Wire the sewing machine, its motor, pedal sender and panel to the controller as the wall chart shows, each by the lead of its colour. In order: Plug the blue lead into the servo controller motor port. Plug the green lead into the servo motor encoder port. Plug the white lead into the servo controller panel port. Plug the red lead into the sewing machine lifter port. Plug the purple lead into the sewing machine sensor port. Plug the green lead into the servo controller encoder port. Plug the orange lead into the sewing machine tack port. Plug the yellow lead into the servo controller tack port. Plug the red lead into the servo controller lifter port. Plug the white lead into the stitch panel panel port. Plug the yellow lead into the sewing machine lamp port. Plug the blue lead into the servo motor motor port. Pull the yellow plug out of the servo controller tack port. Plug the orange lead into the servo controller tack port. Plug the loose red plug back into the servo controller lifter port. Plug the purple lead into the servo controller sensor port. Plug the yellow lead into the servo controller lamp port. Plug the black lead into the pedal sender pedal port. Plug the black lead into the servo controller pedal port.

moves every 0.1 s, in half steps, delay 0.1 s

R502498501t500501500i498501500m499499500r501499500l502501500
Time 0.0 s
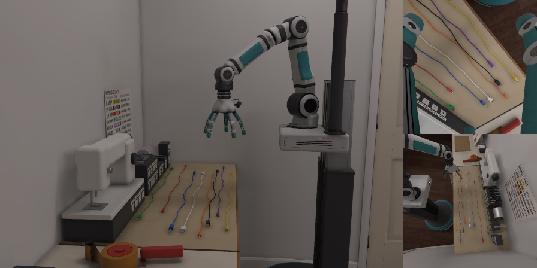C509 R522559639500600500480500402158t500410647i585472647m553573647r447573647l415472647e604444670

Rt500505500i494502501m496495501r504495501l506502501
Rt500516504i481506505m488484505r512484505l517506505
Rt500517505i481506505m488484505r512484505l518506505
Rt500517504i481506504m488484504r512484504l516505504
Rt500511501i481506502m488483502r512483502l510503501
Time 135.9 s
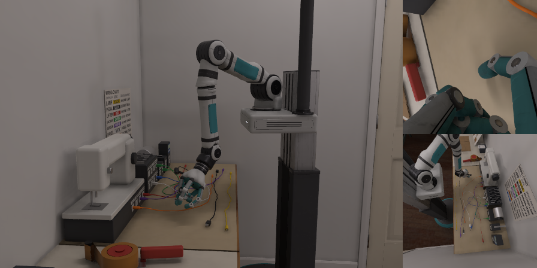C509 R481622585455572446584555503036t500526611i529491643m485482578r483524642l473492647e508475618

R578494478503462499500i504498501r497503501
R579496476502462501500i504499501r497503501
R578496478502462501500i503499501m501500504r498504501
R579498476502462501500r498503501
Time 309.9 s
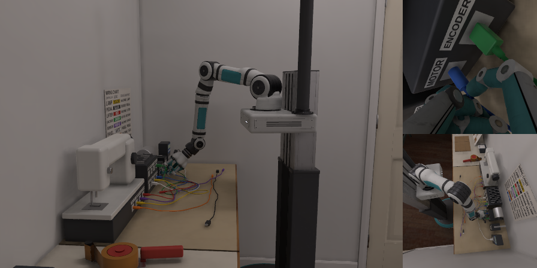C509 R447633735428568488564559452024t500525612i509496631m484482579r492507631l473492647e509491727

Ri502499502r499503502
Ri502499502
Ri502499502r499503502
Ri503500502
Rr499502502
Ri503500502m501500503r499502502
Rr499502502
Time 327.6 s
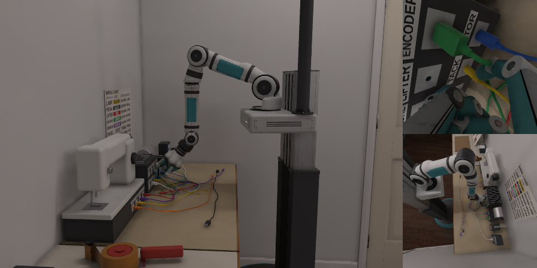C509 R444623697436577503560552439033t500525612i524492643m484481579r487519643l472491647e495474692

Ri496501498m501500504r502496498
R500502500i496501498r502496498
R499522502i496501498m501500504r502497498
R497540501i496501498r503497498
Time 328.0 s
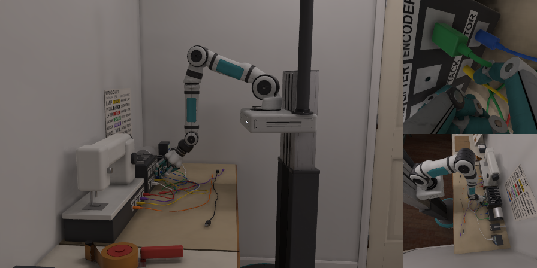C509 R444625697436577503560552439029t500525611i519494641m484481579r490514640l472491647e495476692

R497536501i496501498r503497498
R498518499i496501498r502497498
R500506500i496501498r502497498
R500504500i496502497r502497497
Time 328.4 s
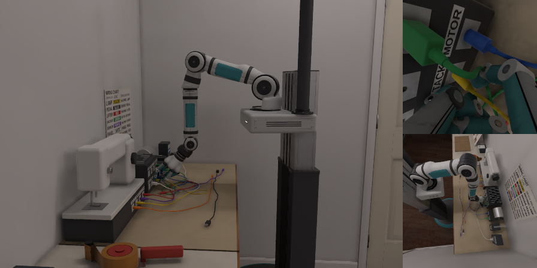C509 R443631697436577503560552439026t500525612i514495638m484481578r492511638l472491647e493481693

R500502500m501500504r502497498
Ri497502498r502497498
Ri497502498r502497498
Ri497502498r502497498
Ri497502498
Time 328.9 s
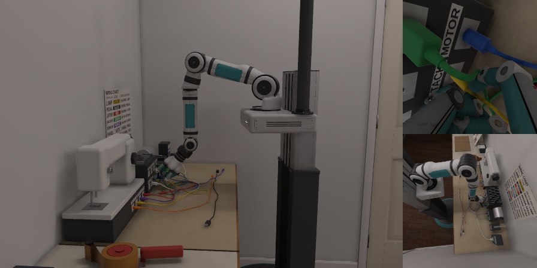C509 R443631697436577503560552439024t500526612i510496635m484481578r494508636l472491647e492482693

Rr502497498
hold
Ri497502498
hold
hold
Rm503501515
hold
Rm504502514
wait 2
R504498500
R506498501
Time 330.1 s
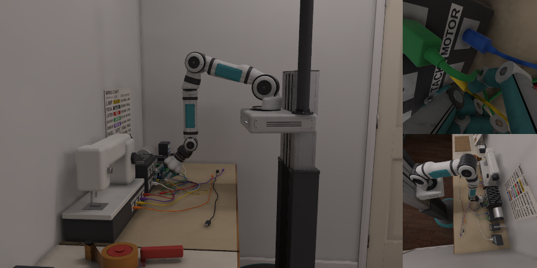C509 R443631697436577503560552439023t500525612i510496635m484481580r494508636l472491647e493482693

R509498500
R512500499
R513500499
R515500500
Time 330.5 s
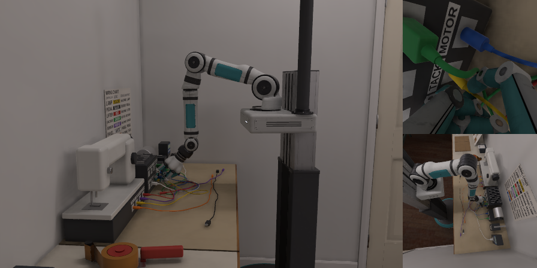C509 R444631697436577503560552439023t500525613i509496635m484481580r494507636l472491647e493482693

R516498498
R521498498
R521498498
R520498500
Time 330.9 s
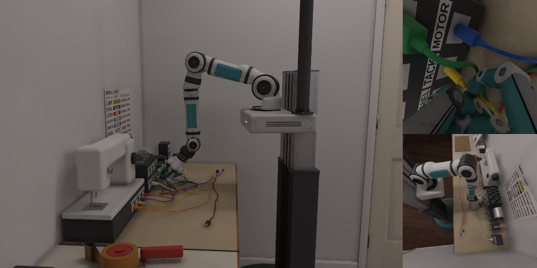C509 R448631696436577503560552439022t500525612i508497635m484481580r495506635l472491647e493481694

hold
hold
hold
hold
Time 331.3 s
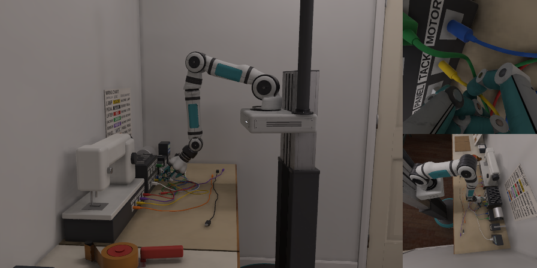C509 R450631696436577502560552439021t500525613i508498634m484481580r496505635l472491647e493481694

R502490501499498508500
R500482500500496515500
R500480500500496520500
R500480500500498520500
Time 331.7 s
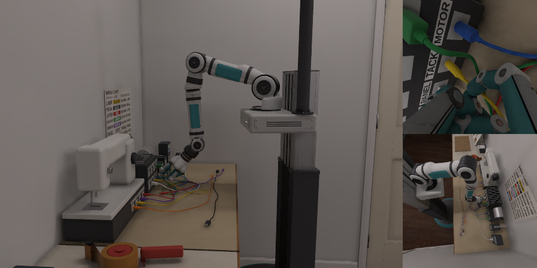C509 R449628696429571501556557440021t500525613i508498634m484482580r496505635l472491647e493482696

R499480502500498520500
R499480502501496518500
R501488503500498511500
hold
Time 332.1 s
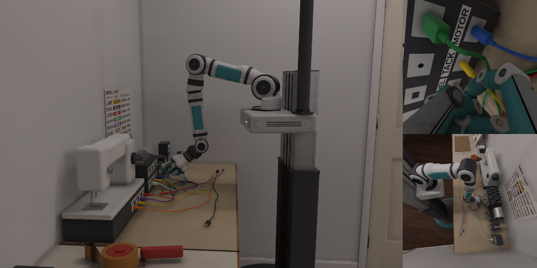C509 R449625697422562500550563441021t500525613i508498634m484481580r496505635l472491647e494484698

R501498498499500502500
hold
hold
Ri493502500r503496501l509503500
Ri502499504r498504505l508503500
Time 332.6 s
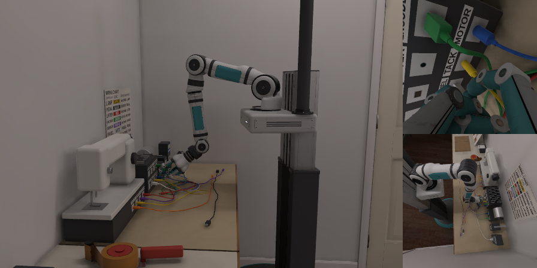C509 R449625696421562500550563441021t500525613i508498634m485482581r496505635l473491647e494484698

Ri503499505r497505506l508503501
Ri506498506r496507506l507502499
Ri505498505r496505505
R502498501i505498505r497504505
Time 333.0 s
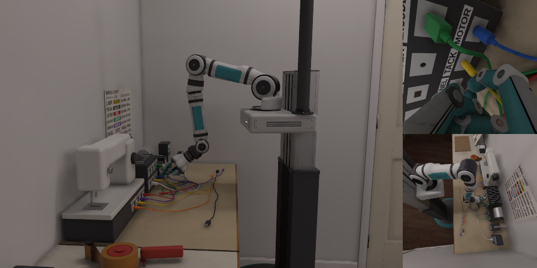C509 R449625696421562500550563441024t500525613i510497639m484482580r493510641l481494648e494484698

Ri505498505r497504504
Ri505499504
hold
Ri501500501
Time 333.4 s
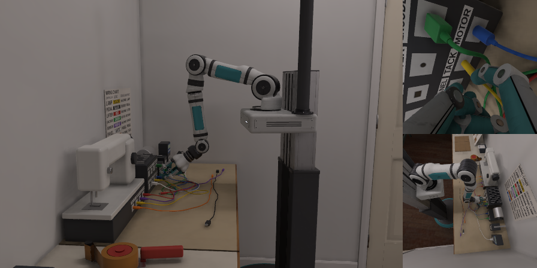C509 R449625696421562500550563441029t500525613i517495647m485482581r489515647l484495647e494484699

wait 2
R495498502
R488500503
R479500504
R477500503
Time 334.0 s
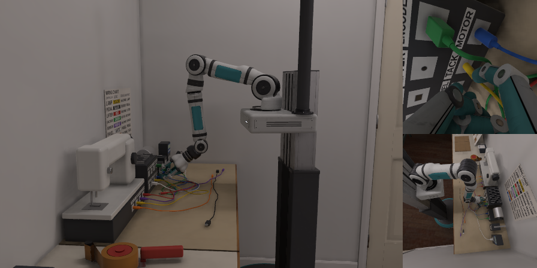C509 R447625697421562500550563441029t500525614i517495647m485481580r489515647l484495647e494484698

R479502504
R480508504
R488514503
R495516502
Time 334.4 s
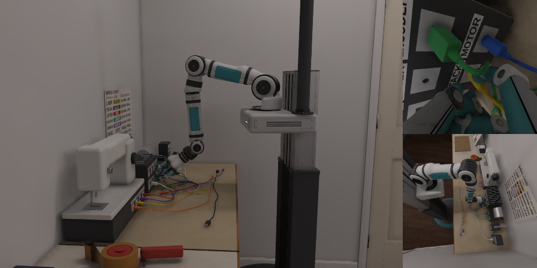C509 R442627698421562500550563441029t500525613i517495647m485482581r489515647l484495647e493486697

R500516500
R502512501
hold
hold
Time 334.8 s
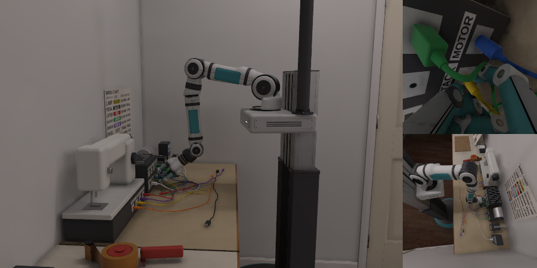C509 R442629698421562500550563441029t500525614i517494647m485482580r489515647l484495647e492489698

hold
Ri487505494r507490496l514505494
Ri484506490r510486490l516506490
Ri484506490r510486490l516505490
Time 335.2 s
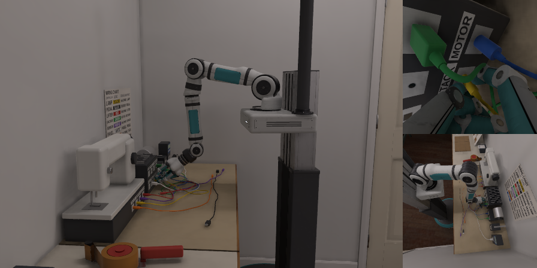C509 R441629698421562500550563441025t500524613i511496644m485482581r492511645l491497644e492489698

Ri485506489r510487489l515506489
R502500501r509487489l515506489
hold
hold
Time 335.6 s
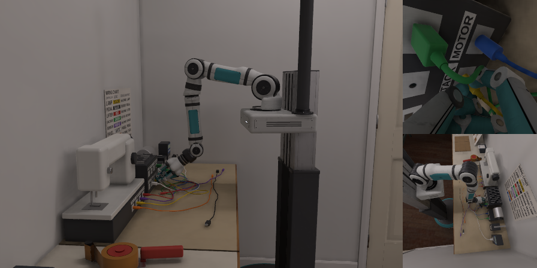C509 R441629698421562500550564441024t500524614i510496644m485482581r493510644l492497643e492489698

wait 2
R504500502
R506500501
R509500500
R511500500
R511500500l511506492
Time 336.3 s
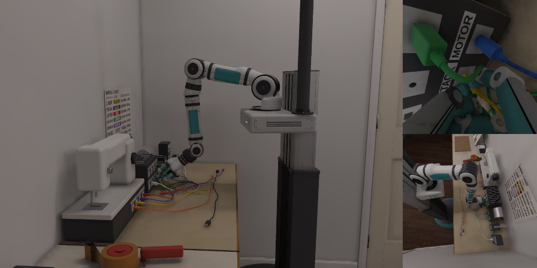C509 R442629698421561500550564441023t500525613i509496643m485482581r494508642l496497641e492489698

R511502500l509506493
Rl508507493
Rl510506492
R506500501
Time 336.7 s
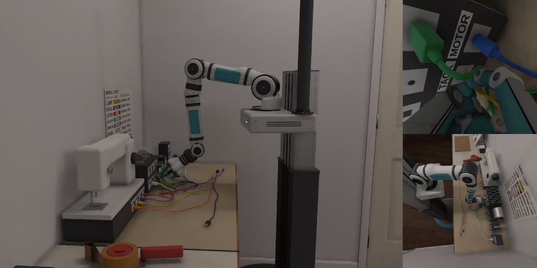C509 R443629698421561500550564441023t500525613i509495643m485482581r493508642l497497640e492489698

hold
Ri503499499r498503499l491499506
Ri508497500r495507500l488498507
Ri508498500m503501512l488499506
Ri509498503r496506503
Ri504500504r498503504
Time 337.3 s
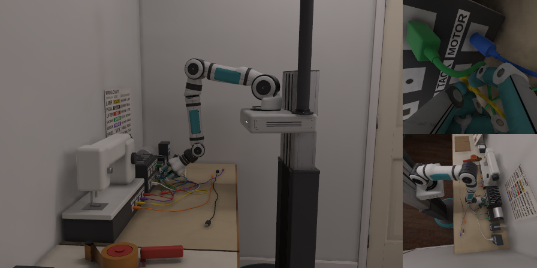C509 R443630698421562500550563441028t500524613i515494642m485482581r490514642l487495646e492489698

Rr500500502
Rr501499502
hold
hold
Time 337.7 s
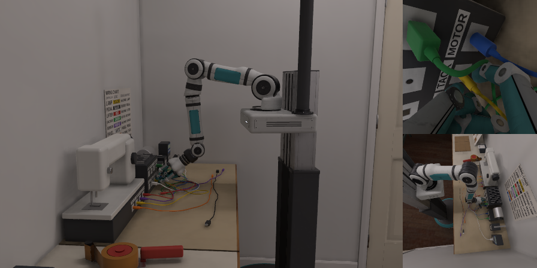C509 R443630698421562500550563441029t500524613i518494646m484482582r489515646l485495647e492489698

hold
R494500499
R487502499
R489500500
hold
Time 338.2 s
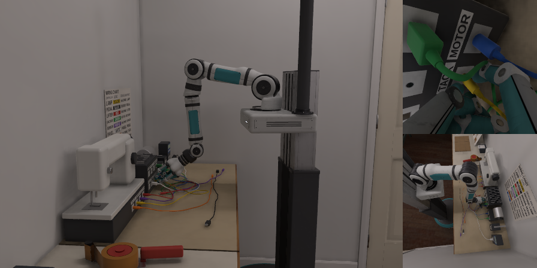C509 R441630698421562500550563441029t500524614i517493646m484482582r489515646l485495647e492489697

hold
R502500501i500501501
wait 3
R502500501
hold
hold
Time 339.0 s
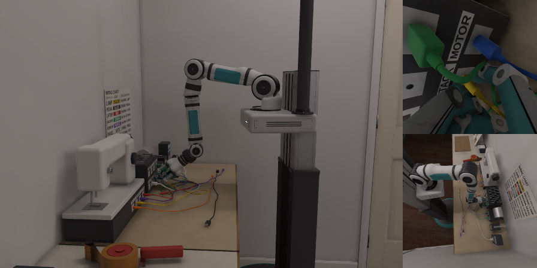C509 R441630698421562500550563441029t500524613i517494647m484481582r489515646l485495647e492489698

hold
Ri487505494r508489495
Ri484506490r510487491
Ri484506490r510487491
Ri485507489r511487489
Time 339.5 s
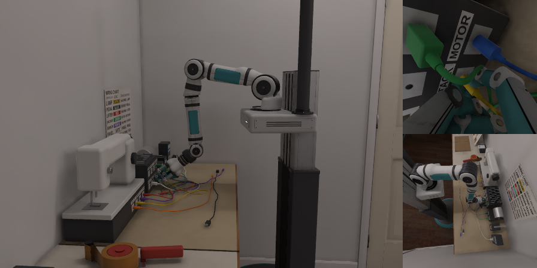C509 R441630698421562500550563441024t500524614i510495644m484481581r492509644l485495647e492490698

Ri486509489
Rr512489489
hold
hold
hold
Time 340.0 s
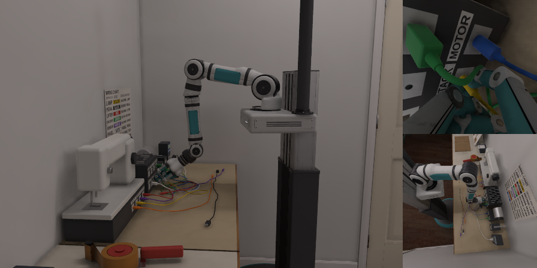C509 R441630698421562500550563441024t500524614i509495643m484481581r492509644l485495647e492490698

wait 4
R503496499
R505496498
R505498498
R508500497
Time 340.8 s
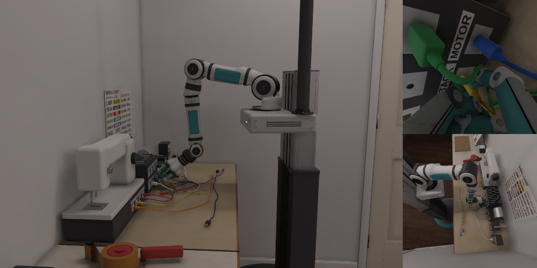C509 R441630698421562500550563441024t500524613i509495643m484482582r492509644l485495647e492489697

R509500500
R510500502
R511498500
R510496498
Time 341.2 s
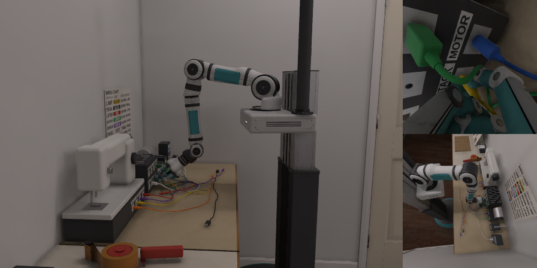C509 R442630698421562500550564441024t500524614i509494643m484481581r491508644l485495647e492490698

R511498496
R512500497
R514500498
R514498498
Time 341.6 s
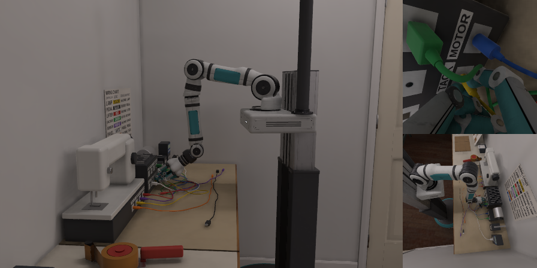C509 R442630697421561500550564441024t500524613i509494643m484482582r491508644l484495647e492490698

hold
hold
hold
R512498497
R513496495
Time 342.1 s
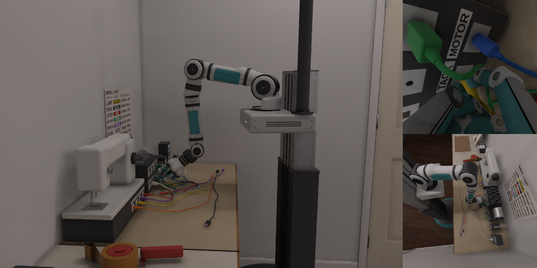C509 R442630697421561500550564441024t500524614i509494643m484481581r491508644l484495647e492489698

R514498498
R517500501
R517502501
R514504498
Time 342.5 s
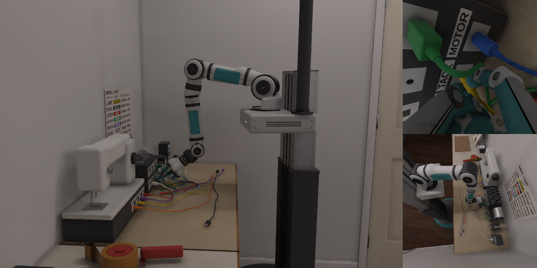C509 R443630697421561500550564441024t500524613i509494643m484482582r491508643l484495647e492489698

R513502495
R513498495
R509494500
R505496502
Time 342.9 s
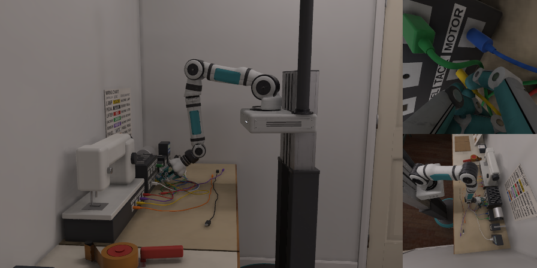C509 R445630697421562500550563441022t500524614i507496642m484481582r494506641l484495647e492489698

R504498502
R505500498
R503500497
hold
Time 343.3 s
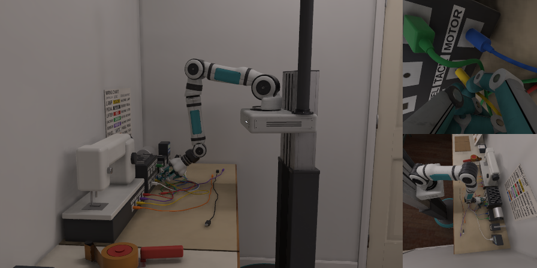C509 R445630697421562500550563441022t500524613i506498641m484482582r494505641l484495647e492490698

hold
Ri506498501r497505500
Ri508497500r495507500
hold
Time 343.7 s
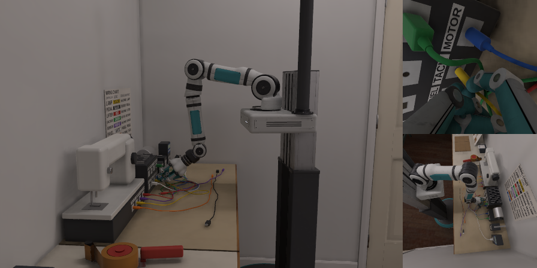C509 R446630697421562500550563441024t500524614i509497640m484482582r492508641l484495647e492490698

Ri509497501r495507500
Ri508498505r497506504
Ri503499504r500503504
Ri500500503r502499503
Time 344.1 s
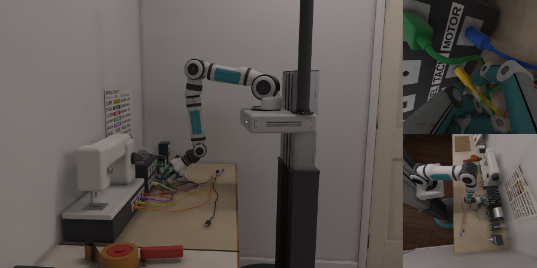C509 R446630697421562500550563441029t500524614i518494644m484482582r487516644l484495647e492490698

Ri499500502r502499502
Ri500500502
hold
Rr500500501
hold
R500498500
R491500500
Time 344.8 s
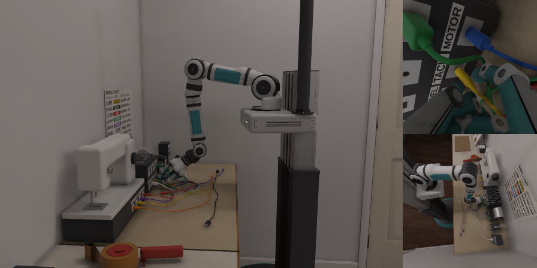C509 R445630697421562500550563441028t500524614i518494647m484481582r489515647l484495647e492490698

R481500503
R479500502
R484498502
R491498500
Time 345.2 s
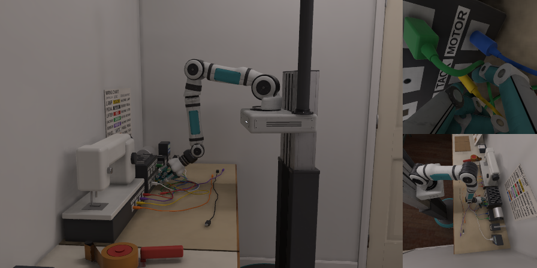C509 R442630697421562500550563441028t500524613i517494646m484482582r489515647l484495647e492490697

R497498501
hold
hold
Ri487505495r508490495
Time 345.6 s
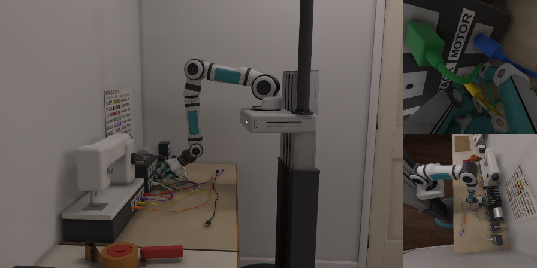C509 R441630697421562500550563441028t500524614i517494646m484482582r489515647l484495647e491490697

Ri484505491r510486491
Ri485505491r510487491
Ri485506489r510487489
Ri486508490
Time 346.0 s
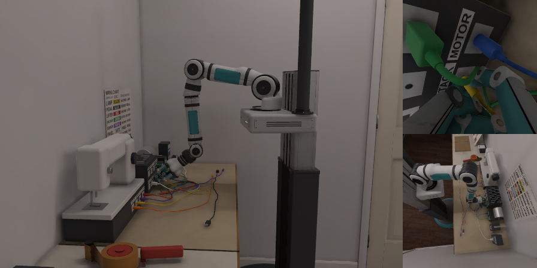C509 R441630697421562500550563441024t500524614i510495644m484482582r492509644l484495647e491490697

Rr511489490
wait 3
R504498500
R506498501
R511498500
R513498499
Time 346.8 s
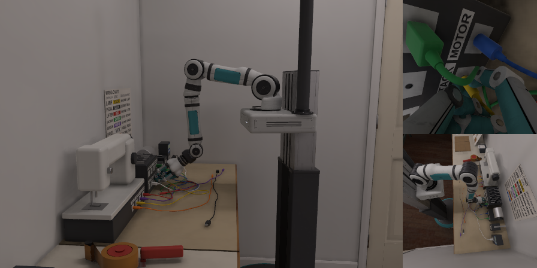C509 R441630697421562500550563441024t500524614i510494644m484482582r492508644l484495647e492490697

R519498497
R523500497500500500500
R526500496
R523498497
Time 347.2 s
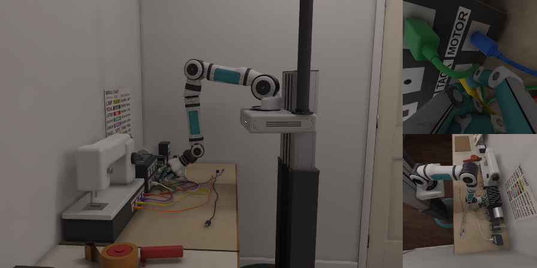C509 R443630697421561500550564441023t500524614i508494643m484482582r492507643l484495647e492490698

R523494497
R521494498
R513496499
hold
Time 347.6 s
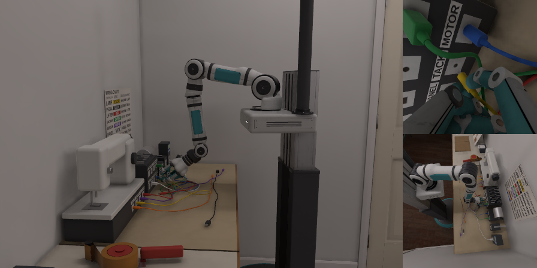C509 R448630697421562500550564441023t500524614i508495643m484481582r492507643l484495647e492489699

hold
hold
R512488497
R527476494
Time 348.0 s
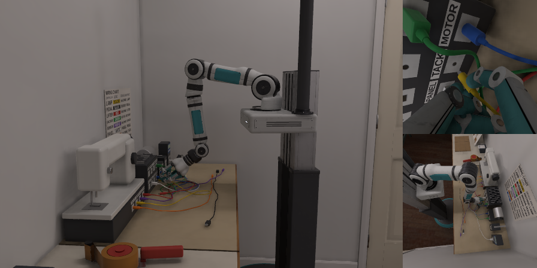C509 R448630697421562500550564441024t500524614i509494643m484482582r491508644l484495647e492489699

R539464487500496500500
R546460477500490500500
R550458461501480498500
R552462449501470498500
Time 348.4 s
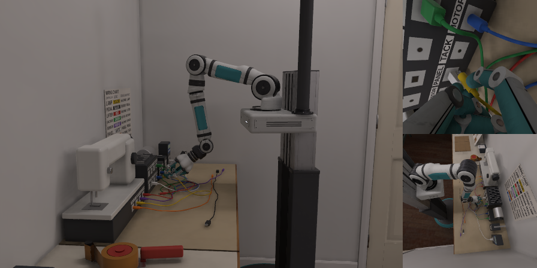C509 R457622692422562496553564444024t500524614i509494643m484482582r491508644l484495647e495481699

R549472441499464497500
R543482438499462497500
R539488438501462498500
R536492439501464498500
